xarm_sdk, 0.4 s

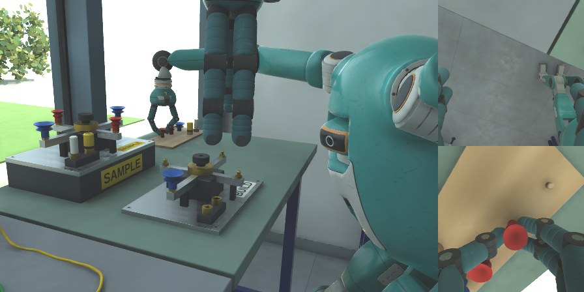R 621 -436 855, 0 1 -100, 93 38 1, 9, tips 0 -12 143, 12 15 146, -12 13 146. L 392 465 1088, 0 0 -100, 0 -100 0, 126, tips 0 75 145, 12 -74 147, -12 -74 147. Base. Camera 390 826 1150, 3 -96 -26, -100 -4 3
right.set_servo_cartesian([621.5, -436.4, 855.2, 179.7, -0.5, 112.0])
right.set_gripper_position(58)
right.move_thumb(0.0, -11.6, 143.4)
right.move_index(11.5, 15.0, 145.8)
right.move_middle(-11.5, 13.2, 145.7)
left.set_servo_cartesian([392.3, 465.2, 1088.0, 180.0, 0.0, 0.0])
left.set_gripper_position(850)
left.move_thumb(0.0, 75.1, 145.4)
left.move_index(11.5, -74.1, 146.5)
left.move_middle(-11.5, -74.1, 146.5)
base.move(0.0, 0.0, 0.0)

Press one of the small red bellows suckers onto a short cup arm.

right.set_servo_cartesian([621.3, -435.6, 883.8, 179.6, -0.5, 112.0])
right.set_gripper_position(4)
right.move_thumb(0.0, 15.4, 127.8)
right.move_index(11.5, -9.7, 134.0)
right.move_middle(-11.5, -9.3, 134.7)
left.set_servo_cartesian([392.1, 465.3, 1088.2, 180.0, 0.0, 0.0])
